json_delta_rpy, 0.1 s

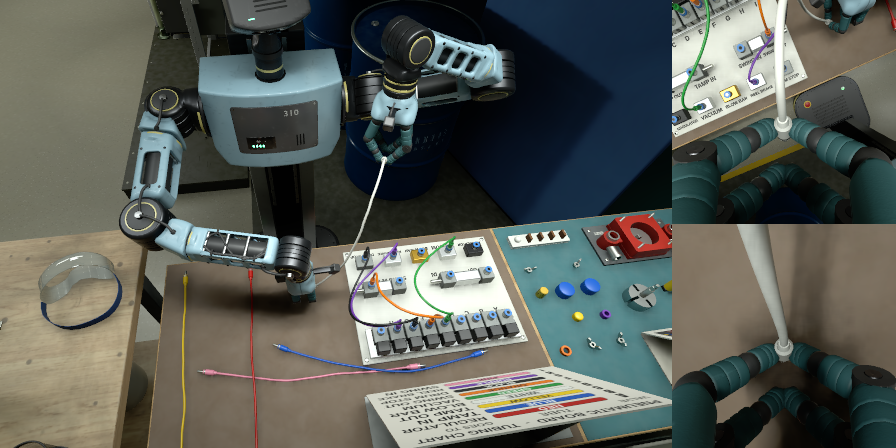R 419 20 890, -16 7 -98, 99 -1 -16, 5, tips 18 -10 130, 19 11 130, -19 5 131, -19 -5 130. L 294 218 1208, 14 -7 -99, -43 -90 0, 5, tips 19 10 130, 19 -11 131, -19 -4 130, -19 5 130. Base. Camera 854 5 1786, -56 11 -82, 16 99 3

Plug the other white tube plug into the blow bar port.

{"right": {"grip": 0.00}, "left": {"grip": 0.00}}
